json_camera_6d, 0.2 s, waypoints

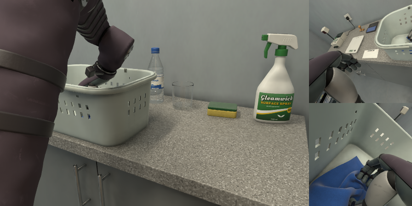R -195 44 728, 2 95 32, -86 -14 48, 45, tips 15 12 139, 20 74 139, 4 71 138, -12 70 136, -28 73 121. L -460 -77 498, 1 95 32, 26 30 -92, 114, tips 15 24 137, 21 -109 141, 4 -109 141, -13 -110 136, -28 -111 118. Camera 299, -2 -95 -32
{"right": {"position": [-0.195, 0.044, 0.728], "rotation": [-0.505, 0.288, -0.814, -0.863, -0.144, 0.485], "gripper": 0.045, "thumb": [0.015, 0.012, 0.139], "index": [0.020, 0.074, 0.139], "middle": [0.004, 0.071, 0.138], "ring": [-0.012, 0.070, 0.136], "little": [-0.028, 0.073, 0.121]}, "left": {"position": [-0.460, -0.077, 0.498], "rotation": [0.965, -0.098, 0.245, 0.264, 0.305, -0.915], "gripper": 0.114, "thumb": [0.015, 0.024, 0.137], "index": [0.021, -0.109, 0.141], "middle": [0.004, -0.109, 0.141], "ring": [-0.013, -0.110, 0.136], "little": [-0.028, -0.111, 0.118]}}

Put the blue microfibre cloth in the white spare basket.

{"right": {"position": [-0.196, 0.049, 0.728], "rotation": [-0.505, 0.282, -0.816, -0.863, -0.139, 0.486], "gripper": 0.114, "thumb": [0.016, -0.030, 0.134], "index": [0.018, 0.117, 0.133], "middle": [0.005, 0.118, 0.134], "ring": [-0.012, 0.099, 0.137], "little": [-0.028, 0.104, 0.121]}, "left": {"position": [-0.460, -0.078, 0.498], "rotation": [0.965, -0.098, 0.245, 0.263, 0.306, -0.915], "gripper": 0.114, "thumb": [0.015, 0.024, 0.137], "index": [0.021, -0.109, 0.141], "middle": [0.004, -0.109, 0.141], "ring": [-0.013, -0.110, 0.136], "little": [-0.028, -0.111, 0.118]}}
